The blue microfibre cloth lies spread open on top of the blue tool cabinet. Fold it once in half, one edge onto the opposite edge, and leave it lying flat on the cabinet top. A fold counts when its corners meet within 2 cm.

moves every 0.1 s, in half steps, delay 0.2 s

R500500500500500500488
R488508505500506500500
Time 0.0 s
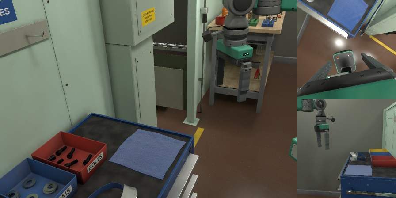C528 R562596437500600500468500595110e655534434

R469522510500514500469
R445538515500524500500
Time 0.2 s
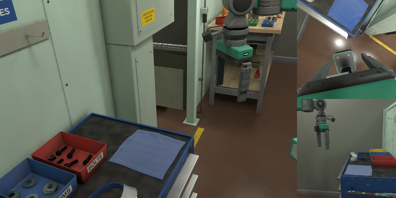C528 R561596437500600500470500595110e654534434

R425548522500532500460
R414550525500534500460
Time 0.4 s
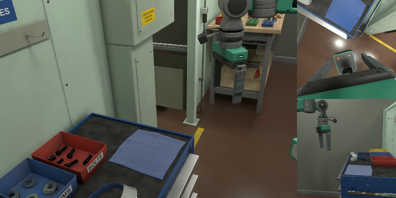C528 R554601439500600500480500598101e649535434

R409550526500536500460
R406552527501536503460
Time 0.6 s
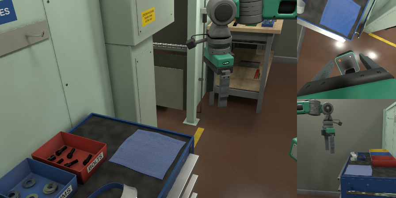C528 R545606442501600500492500600083e640537435

R406552527501534503460
R409554526501534503460
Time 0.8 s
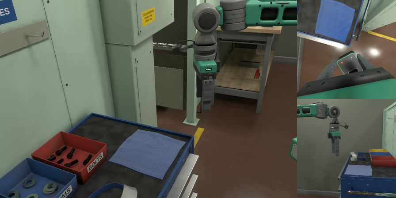C528 R538610444501600500502500600069e630541436

R412558526499536502467
R417564524499536502500
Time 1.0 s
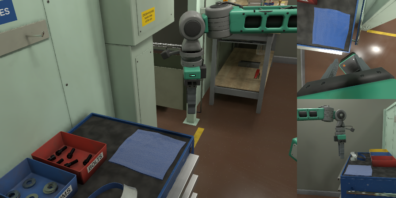C528 R526617448501600500518500598047e621546438

R423570523502536501500
R435572518502534501500
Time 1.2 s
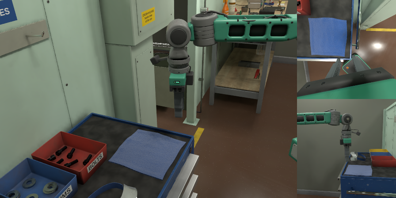C528 R520622449501600499527500596033e612553440

R449568512501530503500
R466556511501524503500
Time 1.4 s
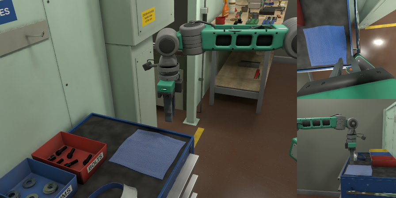C528 R512632452501600500541500591027e605560440

R478542506501514503500
R487528502
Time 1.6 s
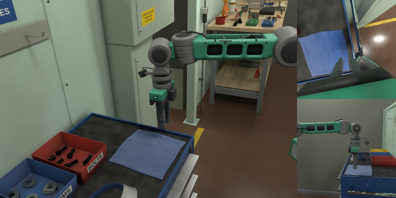C528 R509637453501600500548500588027e601565441

R495510501499502502500
hold
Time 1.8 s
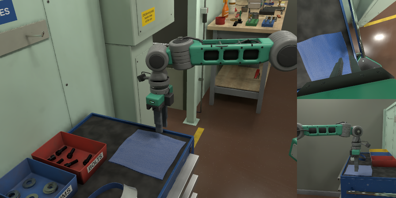C528 R508639453501600500549500587027e600566441

hold
hold
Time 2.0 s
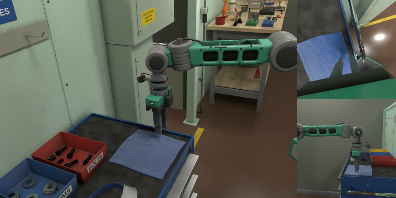C528 R508639453500600500550500587027e600567442

R500502500
R497508501500498500500
R495512501502496501500
